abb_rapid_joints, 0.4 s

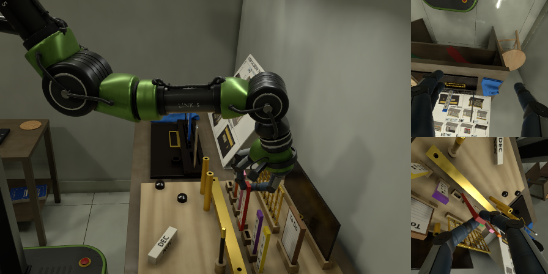R joints 15 28 70 3 -78 -153, 633 -312 969, -17 40 -90, -75 54 38, 13, tips 0 -8 145, 12 8 147, -12 38 147. L joints 5 -55 135 -46 -58 -67, 233 294 960, 48 0 -88, 0 100 0, 126, tips 0 72 146, 12 -71 147, -12 -71 147. Torso joints 755. Base. Camera 414 -915 1423, 16 86 -48, 99 -14 7
T_ROB_R: MoveAbsJ [14.8,28.3,70.4,3.0,-78.0,-152.6], vmax, fine, tool0;
T_ROB_R: g_MoveTo 13.5;
T_ROB_R: Set_thumb [0.0,-7.6,145.0];
T_ROB_R: Set_index [11.5,7.8,146.6];
T_ROB_R: Set_middle [-11.5,38.1,146.5];
T_ROB_L: MoveAbsJ [5.0,-55.2,135.3,-45.7,-58.1,-66.6], vmax, fine, tool0;
T_ROB_L: g_MoveTo 125.6;
T_ROB_L: Set_thumb [0.0,71.9,145.5];
T_ROB_L: Set_index [11.5,-71.0,146.7];
T_ROB_L: Set_middle [-11.5,-70.7,146.5];
Set_torso [755.0];
Set_base [0.0,0.0,0.0];

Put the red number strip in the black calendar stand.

T_ROB_R: MoveAbsJ [5.5,11.7,98.8,-0.7,-90.9,-143.4], vmax, fine, tool0;
T_ROB_R: g_MoveTo 0.5;
T_ROB_R: Set_thumb [0.0,6.5,138.3];
T_ROB_R: Set_index [11.5,-13.2,135.6];
T_ROB_R: Set_middle [-11.5,37.8,146.5];
T_ROB_L: MoveAbsJ [4.8,-55.1,135.3,-45.7,-58.3,-66.6], vmax, fine, tool0;
T_ROB_L: g_MoveTo 125.4;
T_ROB_L: Set_thumb [0.0,71.8,145.1];
T_ROB_L: Set_index [11.5,-70.3,146.9];
T_ROB_L: Set_middle [-11.5,-70.5,147.0];
Set_base [0.0,0.2,0.0];
